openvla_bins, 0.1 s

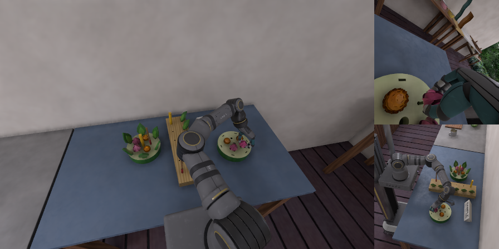R 287 94 811, -8 72 68, 80 46 -39, 26, tips 12 19 104, 18 57 106, 3 58 105. Base. Camera 744, 0 -68 -74

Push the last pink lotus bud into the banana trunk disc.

128 130 130 128 128 128 33 128 128 128 128 128 128 128 128 128 128 128 128
